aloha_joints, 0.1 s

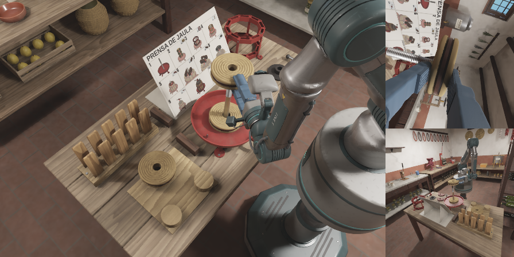R joints -48 37 142 -95 90 -91, 447 95 363, 80 -60 -1, 0 -1 100, 34. Torso joints 255. Base. Camera 171 669 1029, 35 -43 -83, -79 -62 -1
[-0.842, 0.653, 2.470, -1.657, 1.564, -1.582, 0.37, 0.255, 0.000, 0.000, 0.000]

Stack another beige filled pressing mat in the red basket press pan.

[-0.805, 0.659, 2.472, -1.679, 1.572, -1.578, 0.00, 0.255, 0.000, 0.000, 0.000]
